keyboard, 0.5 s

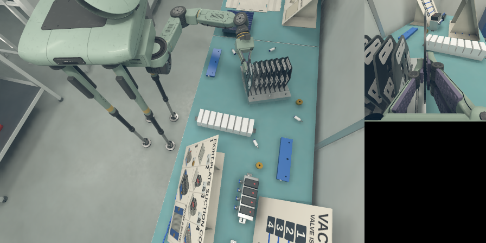R 217 818 616, 5 31 -95, -100 0 -5, 2. Base. Camera 947, -12 91 39, 99 13 0

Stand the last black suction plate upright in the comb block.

> d14 f8 w18 k3 q1 x2
